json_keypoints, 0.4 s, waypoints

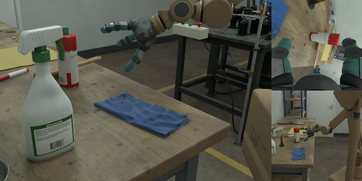R 651 -11 1048, 85 6 -52, 46 -55 70, 133, tips 0 -77 120, 67 39 120, -67 39 120. Camera 529 867 1273, 7 -92 -39, -100 -9 2
{"arm": {"points": [549.0, -17.9, 1110.0, 616.2, 31.5, 994.8, 686.7, -52.7, 1101.0], "thumb": [0.0, -76.9, 119.8], "index": [66.9, 38.6, 119.7], "middle": [-66.9, 38.6, 120.2]}}

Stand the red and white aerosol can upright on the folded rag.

{"arm": {"points": [568.8, -28.6, 1072.2, 664.3, 43.3, 995.3, 700.4, -82.3, 1073.6], "thumb": [0.0, -76.2, 119.8], "index": [66.9, 38.4, 119.8], "middle": [-66.9, 38.4, 120.3]}}
